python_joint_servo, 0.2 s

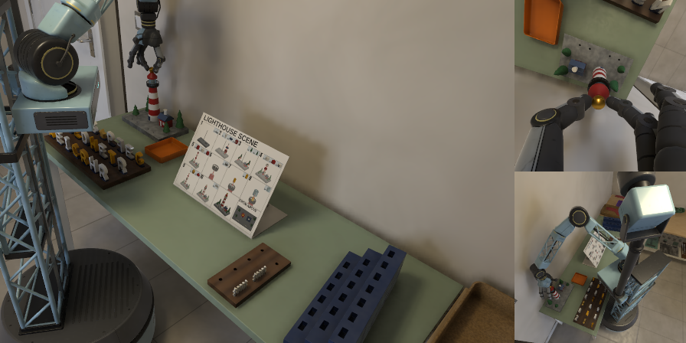R joints -34 46 40 102 -39 47 -45, 361 599 282, 0 0 -100, -75 66 0, 23, tips 0 -26 176, 30 94 177, 0 20 178, -30 94 176. Torso joints 641. Base. Camera 331 -1312 951, 24 81 -54, 97 -24 8
arm.servo_j([-0.597, 0.796, 0.706, 1.782, -0.683, 0.827, -0.785])
arm.gripper.move(0.023)
arm.move_thumb(0.000, -0.026, 0.176)
arm.move_index(0.030, 0.094, 0.177)
arm.move_middle(0.000, 0.020, 0.178)
arm.move_ring(-0.030, 0.094, 0.176)
torso.move(0.641)
base.move(0.000, 0.000, 0.000)

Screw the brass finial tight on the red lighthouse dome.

arm.servo_j([-0.538, 0.836, 0.797, 1.785, -0.773, 0.865, -1.148])
arm.gripper.move(0.029)
arm.move_thumb(0.000, -0.030, 0.176)
arm.move_index(0.030, 0.095, 0.176)
arm.move_middle(0.000, 0.023, 0.178)
